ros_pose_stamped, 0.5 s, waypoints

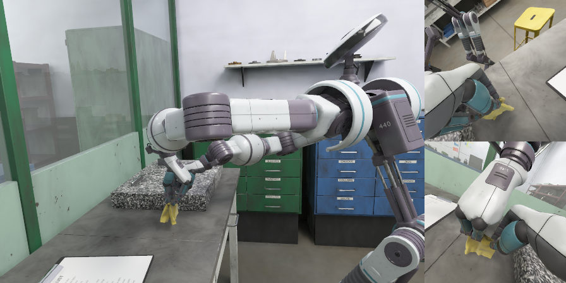R 501 566 957, 7 36 -93, 68 67 31, 0, tips 22 49 153, 26 69 155, 9 56 78. L 453 611 967, 22 26 -94, 68 66 33, 0, tips 22 -47 153, 25 -67 154, 9 -56 79. Camera -532 1104 1401, 80 -56 -19, -58 -81 -4
right_pose: {position: {x: 0.5006, y: 0.5660, z: 0.9571}, orientation: {x: -0.364, y: -0.912, z: -0.183, w: 0.036}}
right_gripper: {position: 0.0000}
right_thumb: {thumb_x: 0.0220, thumb_y: 0.0486, thumb_z: 0.1533}
right_index: {index_x: 0.0257, index_y: 0.0688, index_z: 0.1554}
right_middle: {middle_x: 0.0090, middle_y: 0.0561, middle_z: 0.0783}
left_pose: {position: {x: 0.4533, y: 0.6110, z: 0.9670}, orientation: {x: 0.380, y: 0.909, z: 0.162, w: 0.051}}
left_gripper: {position: 0.0000}
left_thumb: {thumb_x: 0.0218, thumb_y: -0.0470, thumb_z: 0.1526}
left_index: {index_x: 0.0252, index_y: -0.0671, index_z: 0.1544}
left_middle: {middle_x: 0.0090, middle_y: -0.0561, middle_z: 0.0785}

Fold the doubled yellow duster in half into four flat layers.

right_pose: {position: {x: 0.5167, y: 0.5810, z: 0.9535}, orientation: {x: -0.360, y: -0.910, z: -0.205, w: 0.026}}
right_gripper: {position: 0.0006}
right_thumb: {thumb_x: 0.0230, thumb_y: 0.0622, thumb_z: 0.1488}
right_index: {index_x: 0.0273, index_y: 0.0556, index_z: 0.1506}
right_middle: {middle_x: 0.0090, middle_y: 0.0561, middle_z: 0.0782}
left_pose: {position: {x: 0.4699, y: 0.6255, z: 0.9645}, orientation: {x: 0.383, y: 0.904, z: 0.182, w: 0.059}}
left_gripper: {position: 0.0005}
left_thumb: {thumb_x: 0.0229, thumb_y: -0.0573, thumb_z: 0.1495}
left_index: {index_x: 0.0266, index_y: -0.0580, index_z: 0.1513}
left_middle: {middle_x: 0.0090, middle_y: -0.0553, middle_z: 0.0794}
